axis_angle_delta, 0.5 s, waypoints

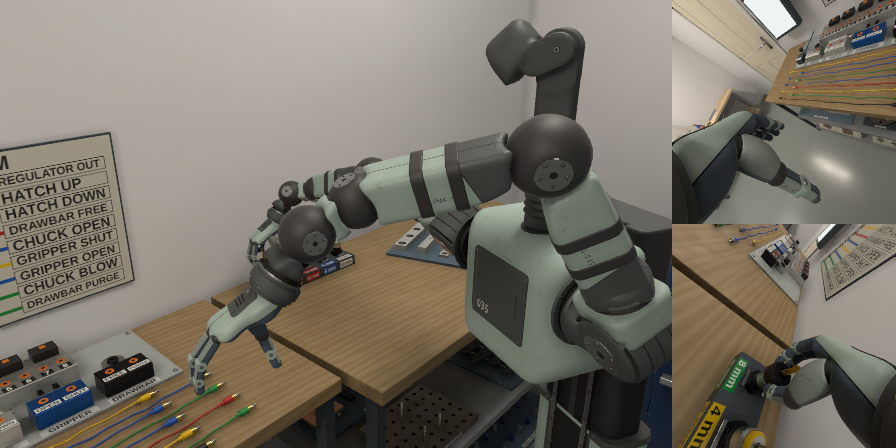R 377 -704 949, -1 0 -100, 99 16 -1, 26, tips 13 20 104, 20 59 105, 5 59 104, -8 34 53. L 570 72 1155, 0 0 -100, -100 0 0, 81, tips 13 10 103, 18 -89 104, 3 -89 105, -11 -90 102. Base. Camera 643 697 1579, -30 -89 -35, -94 33 -3

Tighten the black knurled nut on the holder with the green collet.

right position: 0.0 0.1 0.1; rotation: 0.00 0.01 -1.00 48.2; gripper: 1.1; thumb: 0.2 1.5 -0.4; index: -0.1 -0.9 -0.2; middle: 0.1 -0.8 -0.2; ring: 0.0 0.0 -0.4
left position: 0.0 0.0 0.0; rotation: -0.77 -0.61 0.20 0.1
base: 0.0 0.0 0.0
